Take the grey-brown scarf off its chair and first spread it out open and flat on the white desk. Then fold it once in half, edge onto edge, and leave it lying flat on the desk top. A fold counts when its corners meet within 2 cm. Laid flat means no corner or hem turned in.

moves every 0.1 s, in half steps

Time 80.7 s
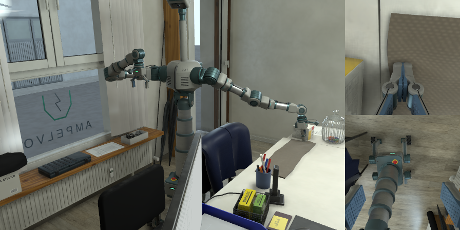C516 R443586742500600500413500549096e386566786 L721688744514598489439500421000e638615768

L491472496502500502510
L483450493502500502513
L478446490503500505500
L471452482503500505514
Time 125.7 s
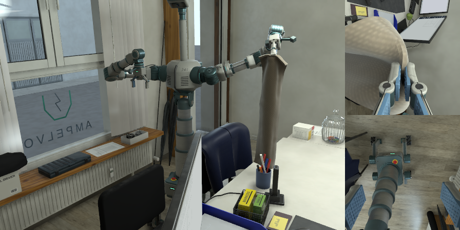C516 R443586742500600500413500549096e386566786 L625529640470552420467415458004e642544752

L480498486
hold
hold
hold
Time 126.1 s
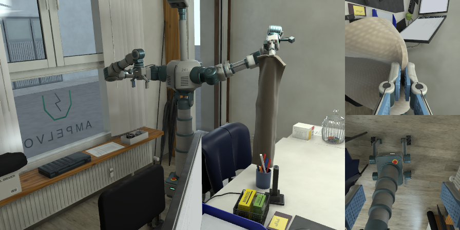C516 R443586742500600500413500549096e386566786 L622530638470552420467415458004e641544750

hold
hold
L497494504
hold
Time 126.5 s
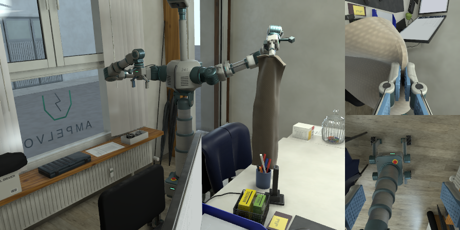C516 R443586742500600500413500549096e386566786 L622530638470551420467415458004e641543750

L499494506
hold
hold
hold
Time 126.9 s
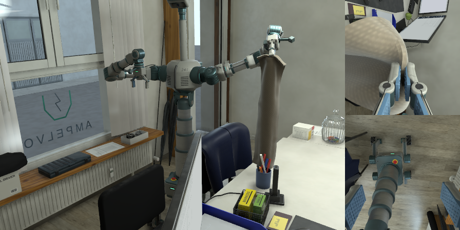C516 R443586742500600500413500549096e386566786 L622529638470551420467415458004e641543750

hold
hold
hold
hold
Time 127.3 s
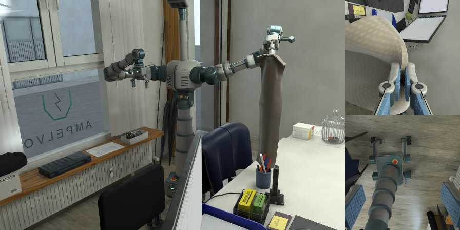C516 R443586742500600500413500549096e386566786 L622529638470551420467415458004e641543750

hold
hold
hold
hold
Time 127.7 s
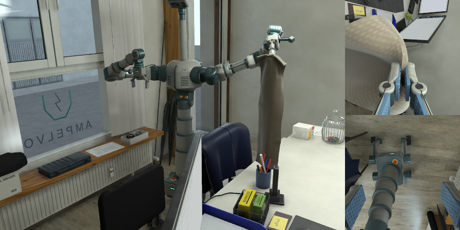C516 R443586742500600500413500549096e386566786 L622529638470551420467415458004e641543750

hold
hold
hold
hold
